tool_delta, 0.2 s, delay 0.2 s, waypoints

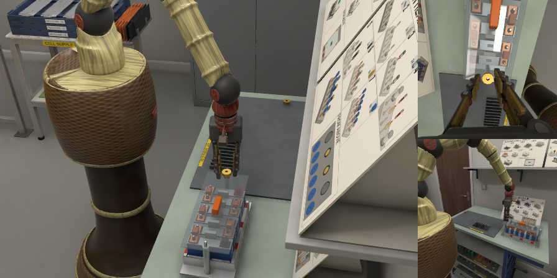R 9 989 1180, -1 100 0, -100 -1 8, 34. Base. Camera 1136, -3 59 80, 100 4 0

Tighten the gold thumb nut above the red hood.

R500500499500500499481 B500499500
